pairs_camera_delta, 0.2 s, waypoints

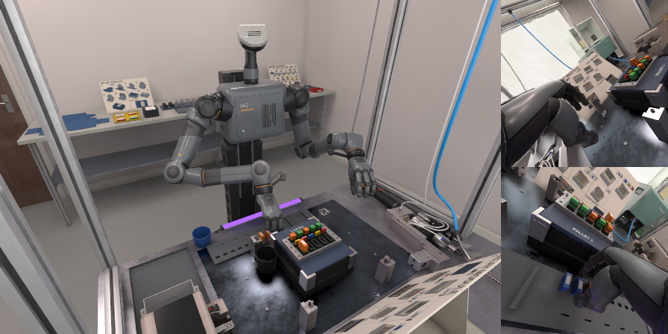R 86 228 947, 3 88 47, 25 45 -86, 22, tips 16 20 123, 26 73 125, 6 44 75, -13 40 66. L 392 92 933, 0 100 0, 2 0 100, 55, tips 17 -11 124, 27 -82 125, 6 -83 125, -16 -84 121. Base. Camera 692, -3 -88 -47

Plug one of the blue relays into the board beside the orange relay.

R: position x=+0 y=+3 z=+1 rotation rx=-0.1 ry=+0.1 rz=+0.1 grip=+1 thumb thumb_x=+0 thumb_y=+0 thumb_z=+0 index index_x=+0 index_y=+0 index_z=+0 middle middle_x=+0 middle_y=+0 middle_z=+0 ring ring_x=+0 ring_y=+0 ring_z=+0 | L: position x=+0 y=+0 z=+0 grip=+1 thumb thumb_x=+0 thumb_y=+0 thumb_z=+0 index index_x=+0 index_y=-1 index_z=+0 middle middle_x=+0 middle_y=+0 middle_z=+0 ring ring_x=+0 ring_y=+0 ring_z=+0 | base forward=+0 left=+0 turn_left=+0.0
